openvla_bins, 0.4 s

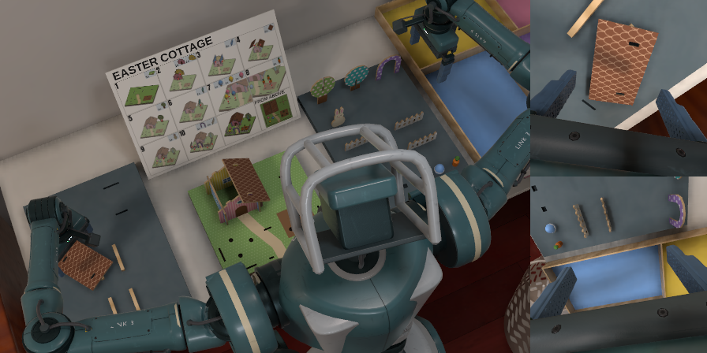R 370 -270 1680, 4 47 88, -41 -79 45, 110. L -428 171 1658, 4 47 88, -53 75 -38, 98. Base. Camera 1614, -4 -47 -88

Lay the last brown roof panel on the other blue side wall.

128 128 128 128 128 128 255 128 129 130 128 128 128 227 128 128 128
